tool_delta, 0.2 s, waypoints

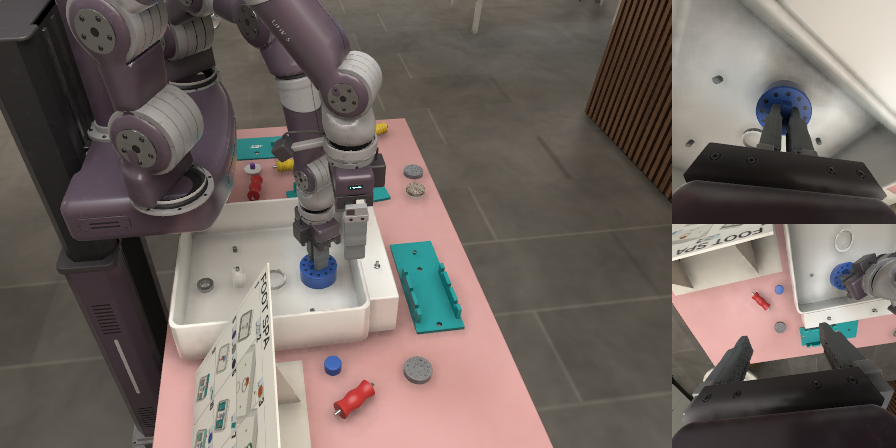R 20 524 596, 1 100 0, -13 0 99, 94. L -36 792 795, 0 100 0, 55 0 -84, 13. Base. Camera 1637, 0 66 75, 100 0 0

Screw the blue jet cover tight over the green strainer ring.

R500500500500500500500 L500500501500500509487 B500500500
